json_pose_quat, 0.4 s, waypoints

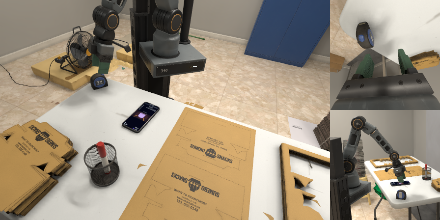R 226 -355 131, 9 -28 -96, 97 25 2, 62. Camera 946 -367 514, -68 31 -66, 35 93 7
{"arm": {"position": [0.226, -0.355, 0.131], "rotation": [0.122, 0.605, 0.782, -0.083], "gripper": 0.062}}

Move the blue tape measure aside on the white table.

{"arm": {"position": [0.169, -0.357, 0.107], "rotation": [0.105, 0.618, 0.775, -0.080]}}
